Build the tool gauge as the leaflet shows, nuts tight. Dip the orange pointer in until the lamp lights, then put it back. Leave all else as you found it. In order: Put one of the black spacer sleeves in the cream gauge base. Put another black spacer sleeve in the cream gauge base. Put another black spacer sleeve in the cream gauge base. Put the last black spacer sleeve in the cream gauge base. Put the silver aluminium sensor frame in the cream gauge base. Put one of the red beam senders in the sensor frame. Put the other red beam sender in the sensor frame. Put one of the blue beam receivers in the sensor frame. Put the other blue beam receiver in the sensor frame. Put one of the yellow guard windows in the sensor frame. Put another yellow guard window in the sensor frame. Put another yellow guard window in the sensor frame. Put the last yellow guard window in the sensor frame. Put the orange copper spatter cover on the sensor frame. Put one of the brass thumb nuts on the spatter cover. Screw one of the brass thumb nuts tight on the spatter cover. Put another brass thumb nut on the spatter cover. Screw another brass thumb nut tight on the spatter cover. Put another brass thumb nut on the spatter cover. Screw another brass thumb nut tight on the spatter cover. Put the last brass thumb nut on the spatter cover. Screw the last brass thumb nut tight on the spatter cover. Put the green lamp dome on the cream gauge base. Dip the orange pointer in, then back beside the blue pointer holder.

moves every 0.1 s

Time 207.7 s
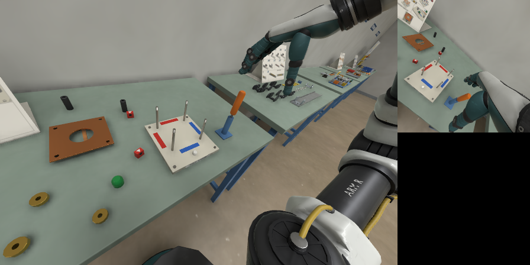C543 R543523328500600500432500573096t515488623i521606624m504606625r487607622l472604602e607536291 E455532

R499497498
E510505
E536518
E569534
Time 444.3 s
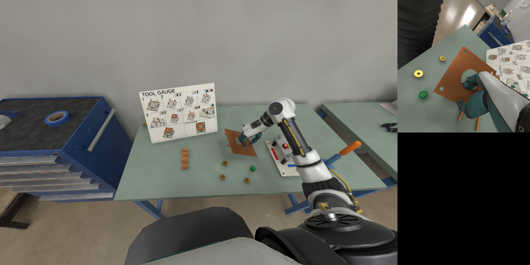C549 R561633349512599501401512496014t514534623i524565625m507562624r490543556l478542551e594604278 E488548

R555491502500501489500t504515495i498490498
R554490502500500488500t504514495i499490497m500498499
R554490501500500488500t504513496
R554490501501500488500i499490497m500499499
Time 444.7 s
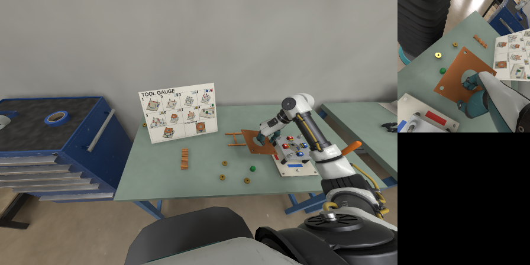C549 R587630349530595501405530496016t515534623i524566625m506563624r490543556l478542551e602595276 E488548

R555490501501500488500t504514495i498489497m500497499
R552491501500500489500t504516494i498488497m500496499
R550491501500500489500t504517493i498487496m499494498
R545491500501500490500t504519493
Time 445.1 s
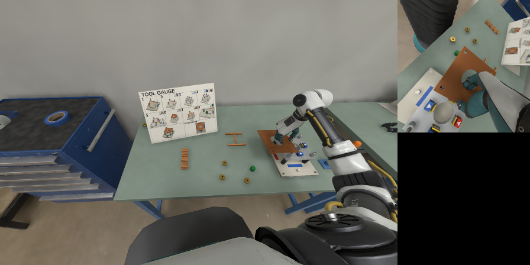C549 R610628350546589501411546497016t515534623i524567625m506563625r490543556l478542551e605590276 E488548

R542491500501500490500t503518493
R537492500500500492500t503519493
R533493500500500493500m500495498
R528494500500500494500
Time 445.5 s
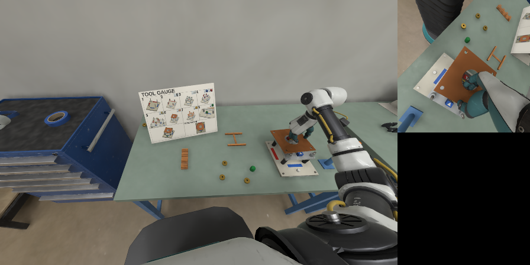C549 R625626350556583502417556497015t515534623i523566625m506562625r490543556l478542551e606588278 E488548

R524494499501500494500t504517493
R518497499501500496500
R512501498500500497500
R505504499
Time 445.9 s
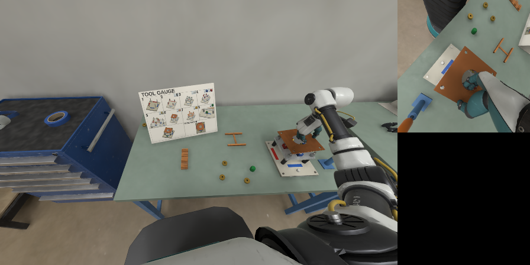C549 R636626350562578502422562497015t515534623i523566625m506562625r490543556l478542551e605588279 E488548

R500505499
R498502499
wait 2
Rt503518493
hold
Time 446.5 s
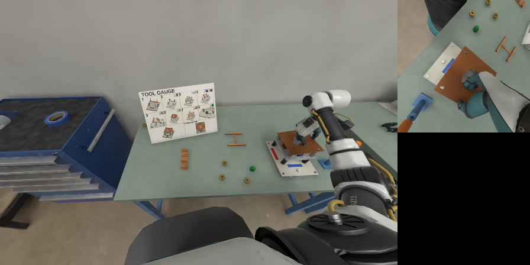C549 R636628351563578502422563497015t515534623i523566625m506562625r490543556l478542551e604589279 E488548

R498496498500500502500
hold
R499496498
hold
hold
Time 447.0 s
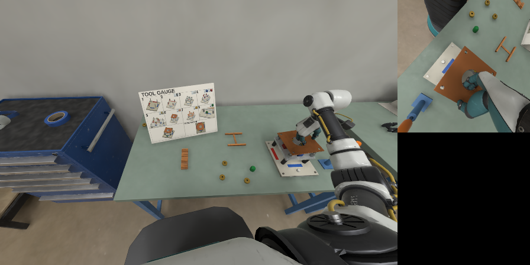C549 R636628350562578502422562497015t515534623i523566625m506563625r490543556l478542551e604589279 E488548

R498497498501500501500
R499497498502501502500
R500497497503502503500
R500497497504502503500
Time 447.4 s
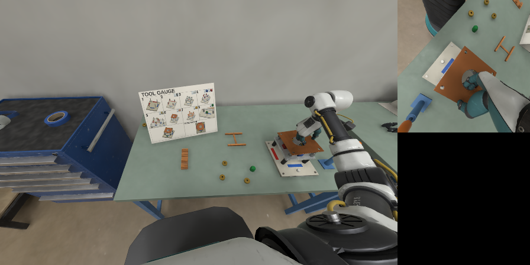C549 R636629350561579503421561500015t515534623i523566625m506563625r490543556l478542551e606587277 E488548

R499497497503502502500
R498497498502501502500
hold
hold
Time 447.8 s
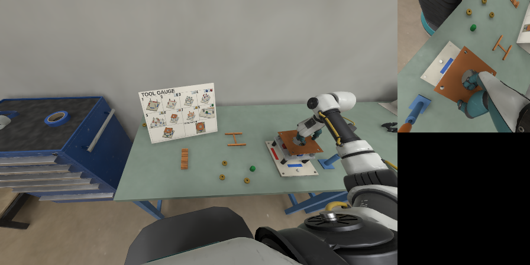C549 R636629350560580505420560503015t515534623i524566625m506563625r490543556l478542551e608585275 E488548

hold
hold
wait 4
R499499499500501501500
R499502499
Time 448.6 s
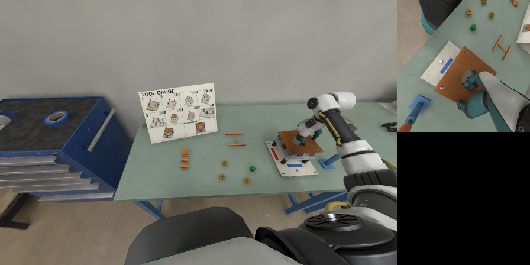C549 R637629350560580504420560503015t515534623i524566625m506563625r490543556l478542551e608585275 E488548

R499503498
R499502498
R499502498
R498502499
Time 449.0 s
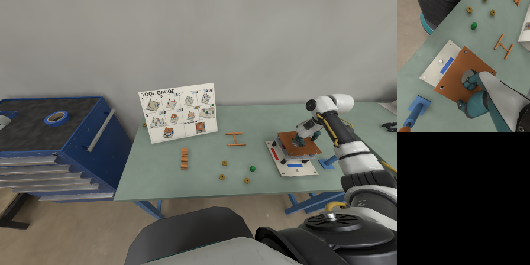C549 R637632350560580504420560503015t515534623i524566625m506563625r490543556l478542551e607587275 E488548

hold
hold
hold
R498498498499500502500t502514495i499490498m500496499
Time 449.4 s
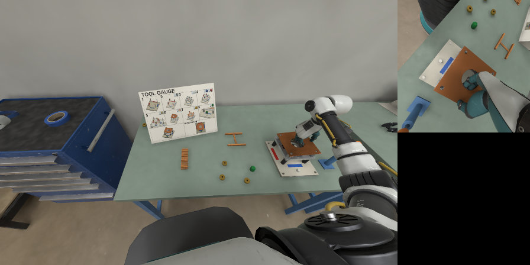C549 R637633350560580504420560503015t515534623i524566625m506563625r490543556l478542551e607587275 E488548

R498498498498499504500t501505499i500497500m500499500
R497497498498498505500t500499500i500501500m500501500
R497496498498498505500t500497500i500502499m500503499
R497496498498498505500t500495500i499502499m500504499
